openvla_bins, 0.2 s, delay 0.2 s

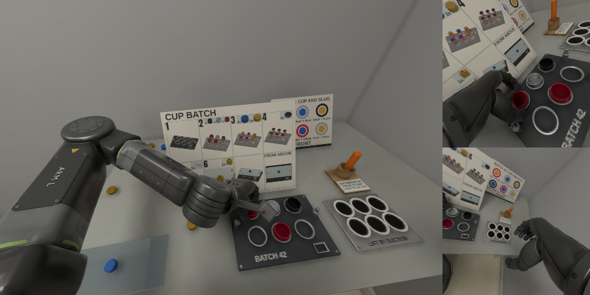R 363 82 126, 4 76 65, 29 -63 72, 60, tips 15 10 124, 21 85 126, 4 85 125, -12 85 122, -27 83 111. L 86 179 439, 30 77 56, -40 63 -66, 60, tips 15 -9 125, 24 -84 126, 7 -85 125, -10 -40 64, -22 -40 58. Base. Camera 463, -5 -76 -65

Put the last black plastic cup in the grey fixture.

128 128 128 128 128 128 160 128 128 128 128 128 128 128 128 128 128 128 128 128 128 128 127 105 109 128 128 128 160 128 128 128 128 128 128 128 128 128 128 127 128 129 128 128 128 128 128
